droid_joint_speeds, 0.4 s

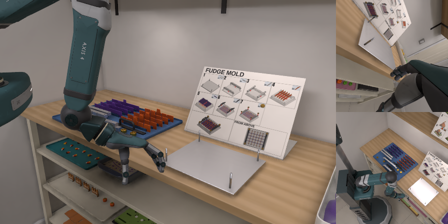R joints 15 54 142 -68 -20, 448 -98 910, 23 -28 -93, 97 3 23, 88, tips 15 -4 125, 24 99 126, 6 99 125. Torso joints 780. Base. Camera 357 -731 1309, 24 92 -33, 97 -25 0

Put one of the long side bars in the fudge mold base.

[-0.38, -0.49, -0.29, 1.18, -0.66, 0.11, 0.000, -0.006, -0.002, 0.000, -0.006, -0.002, 0.000, -0.006, 0.000, 0.000, 0.000, 0.000, 0.000]
